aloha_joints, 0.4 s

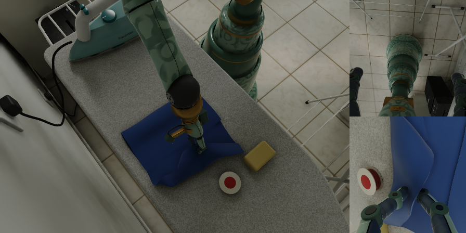R joints 39 108 -69 100 -86 24 0, 307 -511 920, 51 -12 -85, -85 1 -52, 0, tips 0 -4 97, 0 4 99. L joints 108 13 -72 91 -75 110 -7, 357 -25 1144, 0 0 -100, 0 -100 0, 83, tips 0 50 96, 0 -49 97. Torso joints 386. Camera 383 -651 1533, -27 23 -94, 63 77 1
[1.887, 0.227, -1.262, 1.584, -1.313, 1.922, -0.130, 1.00, 0.000, 0.050, 0.096, 0.000, -0.049, 0.097, 0.678, 1.884, -1.210, 1.749, -1.499, 0.413, -0.007, 0.00, 0.000, -0.004, 0.097, 0.000, 0.004, 0.099, 0.386]

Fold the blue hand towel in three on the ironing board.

[1.886, 0.227, -1.262, 1.584, -1.313, 1.922, -0.130, 1.00, 0.000, 0.050, 0.096, 0.000, -0.049, 0.097, 0.676, 1.884, -1.209, 1.750, -1.505, 0.412, -0.002, 0.01, 0.000, 0.016, 0.085, 0.000, -0.027, 0.077, 0.386]
